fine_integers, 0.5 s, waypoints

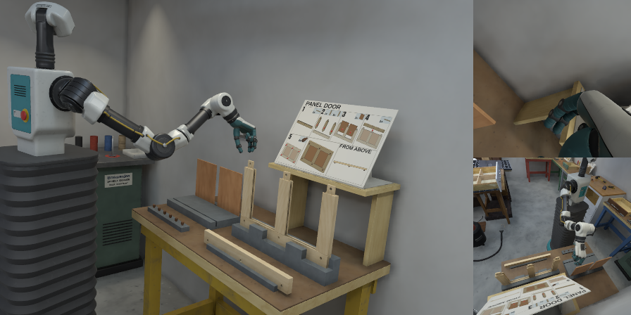R 575 -510 335, -7 -31 -95, 97 -26 1, 38, tips 15 20 125, 24 73 126, 6 73 126, -10 40 66, -21 39 60. Base. Camera -777 -1427 607, 80 57 -19, 59 -80 8
57470,-51008,33536,23087,17737,-3640,3757,1513,2030,12467,2375,7274,12553,634,7299,12554,-1000,4026,6571,-2104,3860,5995,0,0,0

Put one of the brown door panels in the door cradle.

62795,-40571,27445,23500,18061,-3127,3757,1523,2023,12469,2391,7326,12549,628,7384,12546,-1004,4022,6582,-2066,3867,6002,1,13,0
